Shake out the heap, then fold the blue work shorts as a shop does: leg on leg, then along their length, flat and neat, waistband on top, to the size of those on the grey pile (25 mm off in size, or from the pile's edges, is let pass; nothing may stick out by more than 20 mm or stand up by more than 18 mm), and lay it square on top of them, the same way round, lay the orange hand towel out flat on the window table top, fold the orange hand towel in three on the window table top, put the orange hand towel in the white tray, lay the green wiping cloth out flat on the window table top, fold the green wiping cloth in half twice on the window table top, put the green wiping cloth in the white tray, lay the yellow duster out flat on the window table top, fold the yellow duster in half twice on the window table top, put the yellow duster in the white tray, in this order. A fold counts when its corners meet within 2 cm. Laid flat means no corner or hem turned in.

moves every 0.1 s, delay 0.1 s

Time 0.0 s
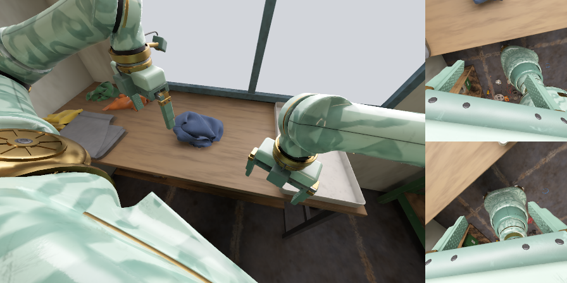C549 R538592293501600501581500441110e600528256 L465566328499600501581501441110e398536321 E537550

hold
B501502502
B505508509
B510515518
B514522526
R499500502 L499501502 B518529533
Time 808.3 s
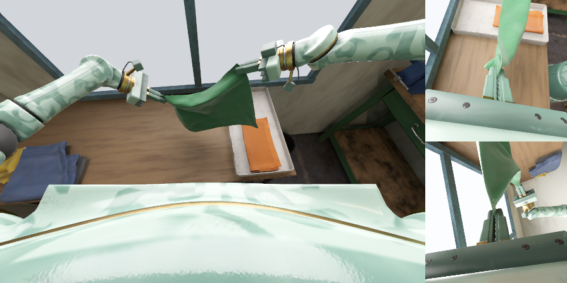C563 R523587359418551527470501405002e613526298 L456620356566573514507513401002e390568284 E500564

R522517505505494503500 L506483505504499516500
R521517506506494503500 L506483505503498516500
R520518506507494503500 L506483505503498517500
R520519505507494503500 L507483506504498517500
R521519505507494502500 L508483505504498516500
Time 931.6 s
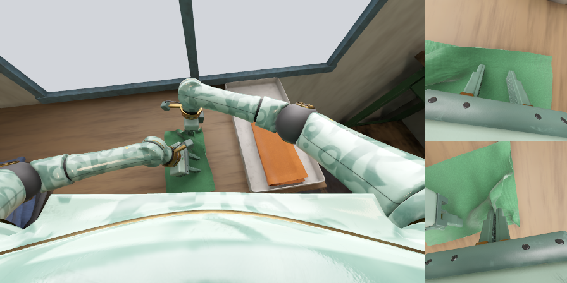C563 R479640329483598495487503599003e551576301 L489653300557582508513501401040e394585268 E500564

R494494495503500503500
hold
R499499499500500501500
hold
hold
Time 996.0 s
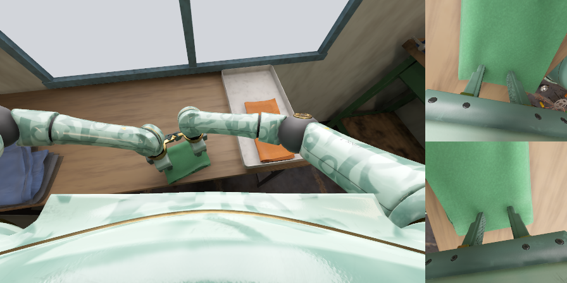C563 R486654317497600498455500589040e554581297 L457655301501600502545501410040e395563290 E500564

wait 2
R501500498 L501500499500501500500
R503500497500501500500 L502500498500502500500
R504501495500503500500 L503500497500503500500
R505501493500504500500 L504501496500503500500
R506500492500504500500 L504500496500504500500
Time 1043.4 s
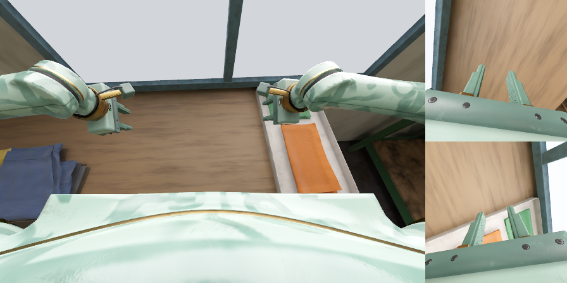C563 R547605331481589541498458591040e627550283 L437601318502593536517536408040e375539270 E500564

B500560525
B500559525
B500558525
B499557524
B499556523
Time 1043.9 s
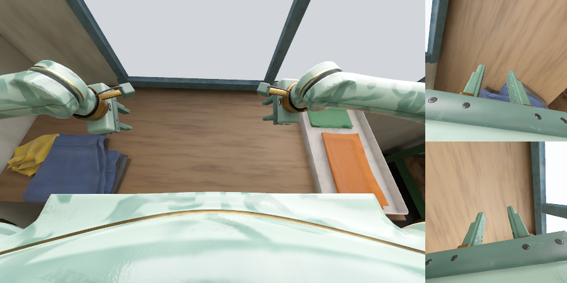C563 R547605331481589541498458591040e627550283 L437601318502593536517536408040e375539270 E500564

B500553522
B500550521
B500547520
B500543518
B500538516
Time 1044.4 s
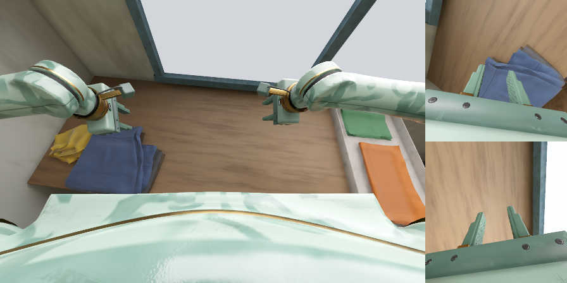C563 R547605331481589541498458591040e626550283 L437601318502593536517536408040e374539269 E500564

B500533514
B500528512
B501523510
B501518507
B500512505
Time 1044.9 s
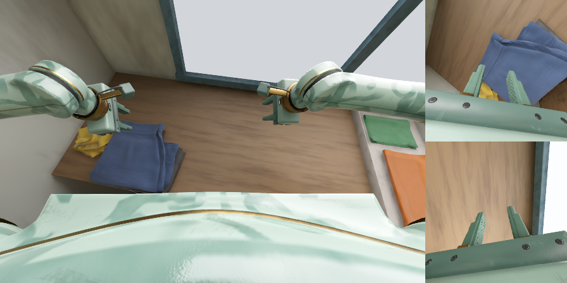C563 R547605331481589541498458591040e625550284 L438601318502593536517536408040e373539269 E500564

B500506503
hold
hold
hold
hold
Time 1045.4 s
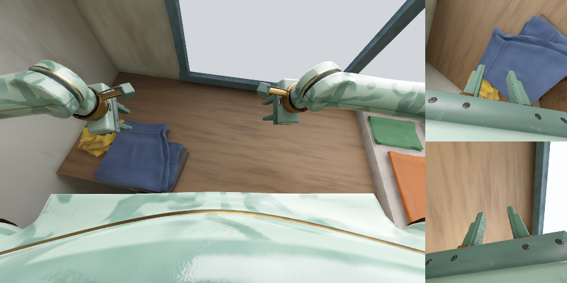C563 R546605331481589541498458591040e623550284 L437601318502593536517536408040e371539268 E500564

hold
hold
hold
E510496
E534486
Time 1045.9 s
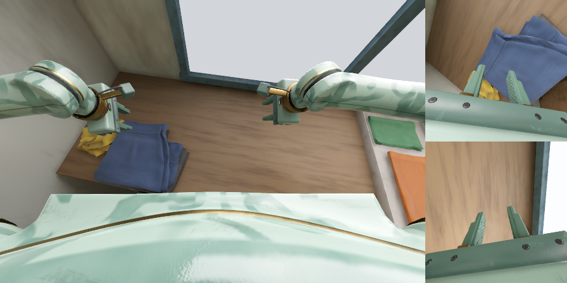C563 R547605331481589541498458591040e623550284 L437601318502593536517536408040e372539269 E500564

E567473
E600460
E622452
E629449
E619453
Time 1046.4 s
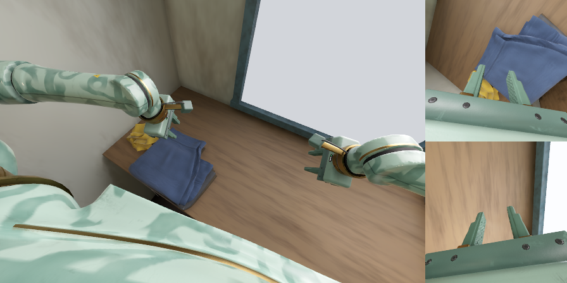C553 R582608301500589545537458583040e632553226 L478603335517593532477536409040e397542318 E525554

E593463
E558477
hold
hold
hold
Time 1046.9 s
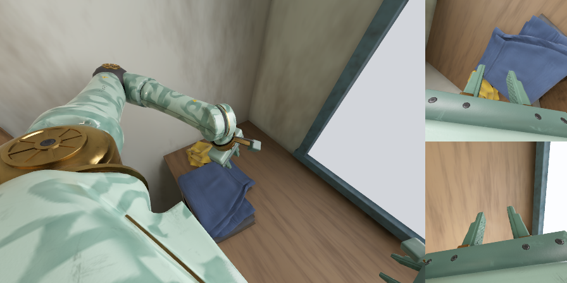C544 R603611263517589542566458562040e620556174 L520606335528593523444536425040e438545350 E548545

hold
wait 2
L498500502499497500500
L495501505498493500505
L493502509497489500500
L492502511497486500500
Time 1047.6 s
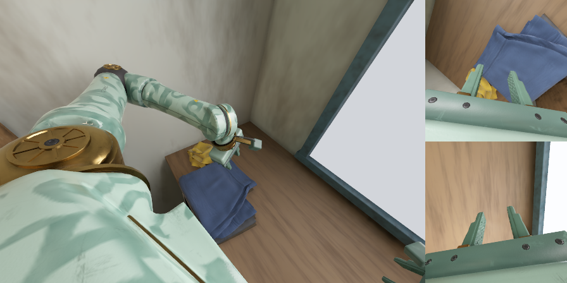C544 R603611262518589542566458562040e619556173 L519607336527594523449534421045e438544350 E548545

L491502511496484500500
L490502511496484501500
L490502511496484501500
L491502512496484500500
L491502512496484500500
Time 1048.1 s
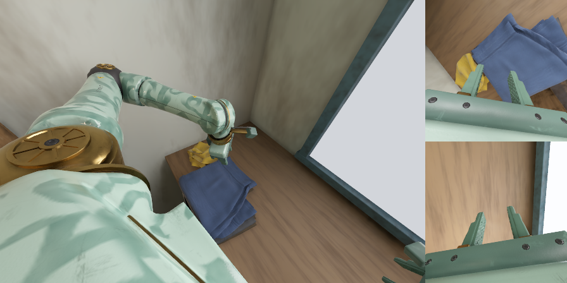C544 R603611262518589542566458562040e619556173 L514608342519595523474528407045e435544349 E548545

L491501511496484500505
L490501511496484501500
L490501511496484501503
L490502512496484500500
L490502512496484500500
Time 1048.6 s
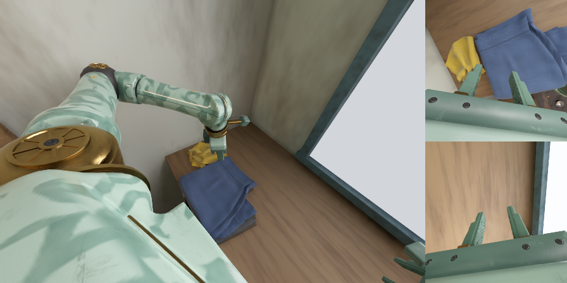C544 R603611262518589542566458562040e619556173 L509609348512597520503520402048e432543347 E548545

L490502512496484500500
L490501511497484501500
L490503511497484501500
L490505511497484500500
L490506512498484500505
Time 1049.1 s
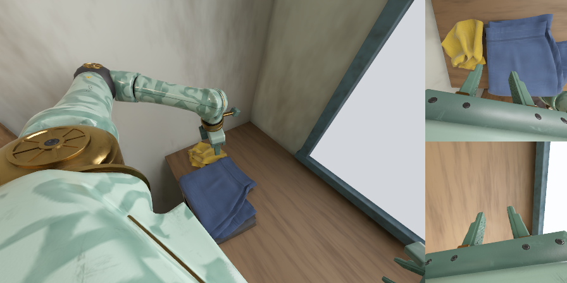C544 R603611262518589542566458562040e619556173 L504611354506598516532514406048e429543346 E548545

L490507513499483500500
L489508514499483500500
L489508514498484500497
L489507514498484500500
L489507513499484501500
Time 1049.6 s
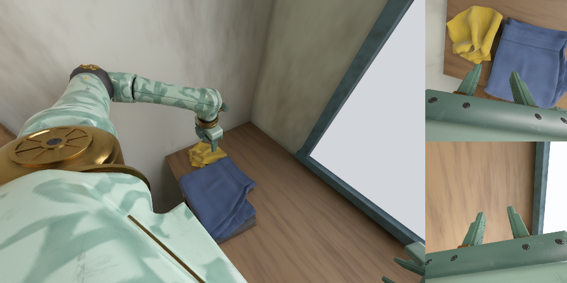C544 R603611262518589542566458562040e619556173 L498615362502599514559510420050e427543345 E548545

L489507513499484501500
L489507512499483500500
L489508513499483500500
L489508514499484500500
L489507514499484500500
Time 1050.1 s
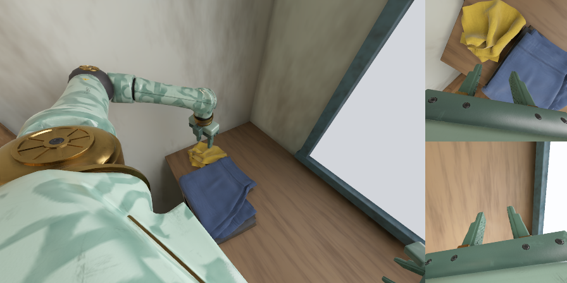C544 R603611262518589542566458562040e619556173 L492619369497599511581509442050e427544345 E548545

L489507513499484500500
L491506510499487500500
L494504507499491500500
L497501504
hold
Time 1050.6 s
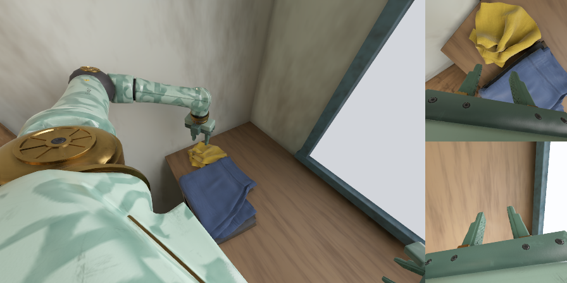C544 R603611262518589542566458562040e619556173 L488622374495600508592508462050e427544345 E548545

hold
hold
L501500499500504501500
L502500499500508501503
L502500499499513502500
L502500498499517502494
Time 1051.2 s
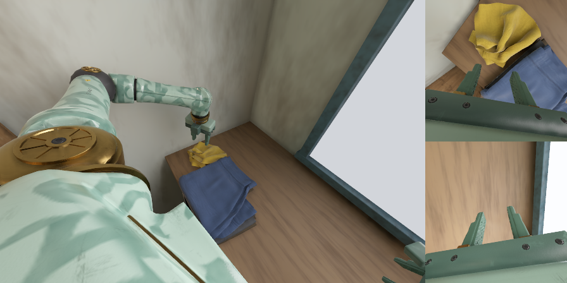C544 R603611262518589542566458562040e619556173 L488622374494599509588509454053e427544345 E548545

L502500498499519502500
L502500499500519502497e503497502
L503500499500519502500
L503500500499519502500
L502500499499519502500
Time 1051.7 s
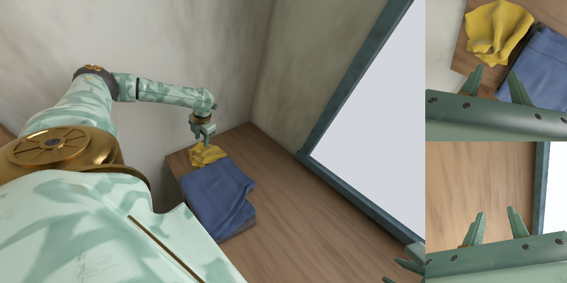C544 R603610262518589542566458562040e619556173 L490622374493599510567512426045e428544346 E548545

L502500499499519502500
L503500499499519502500
L503501500499519502496
L502501499500519502500
L501500499500519502500
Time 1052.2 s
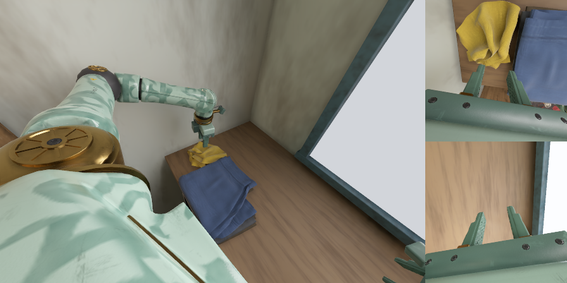C544 R603610262518589542566458562040e619556173 L491623374493599510536512408041e430544346 E548545

L502500498499519502500
L503500498499519503500
L503500499500519503500
L503500499500519502496
L502500498499519502500
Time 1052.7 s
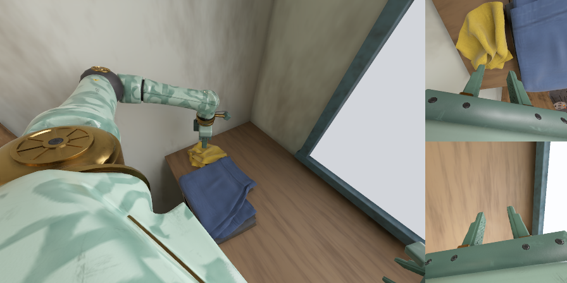C544 R603610262518589542566458562040e619556173 L492623373492599512501512401041e431545347 E548545

L502500498499519502495
L502500499499519502500
L503500499499519502500
L502501500499519502500
L501501501499519502500
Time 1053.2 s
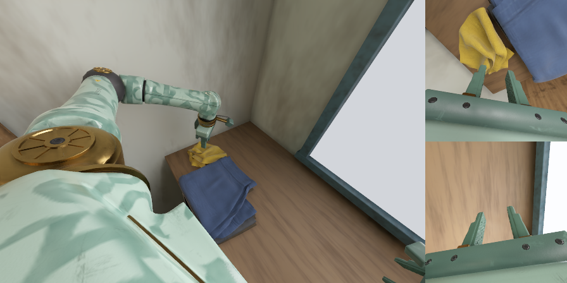C544 R603610262518589542566458562040e619556173 L494623373493599512465509407036e432545347 E548545

L500502502500519503500
L499503502500519504497
L499503503499519505507
L499503504499518505500
L500503504499518504500
